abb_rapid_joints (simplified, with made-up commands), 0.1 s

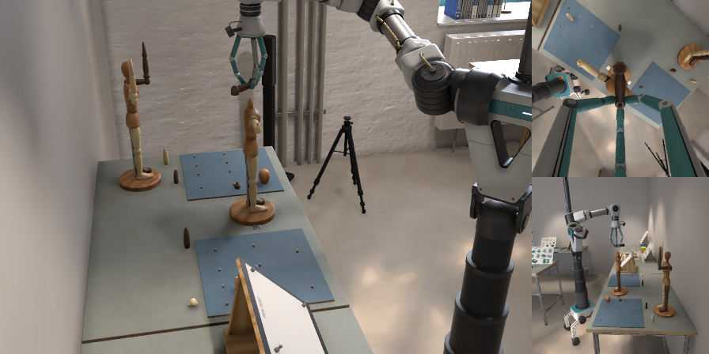R joints 60 133 -53 100 112 -99 100, 91 -748 437, 0 -1 -100, -58 -81 1, 17, tips 0 -15 199, 13 7 199, -12 7 199. Torso joints 488. Base. Camera 1435 364 1050, -69 -55 -47, -62 79 0
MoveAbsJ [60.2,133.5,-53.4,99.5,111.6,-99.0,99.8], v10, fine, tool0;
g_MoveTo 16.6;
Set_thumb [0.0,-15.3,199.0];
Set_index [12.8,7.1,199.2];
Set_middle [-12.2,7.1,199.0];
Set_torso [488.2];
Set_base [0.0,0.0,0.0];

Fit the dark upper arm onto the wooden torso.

MoveAbsJ [63.2,139.6,-59.8,101.5,111.5,-96.5,114.0], v300, fine, tool0;
g_MoveTo 1.6;
Set_thumb [0.0,-7.9,196.8];
Set_index [3.7,0.1,195.3];
Set_middle [-4.8,3.0,196.7];
Set_base [0.0,0.1,0.0];
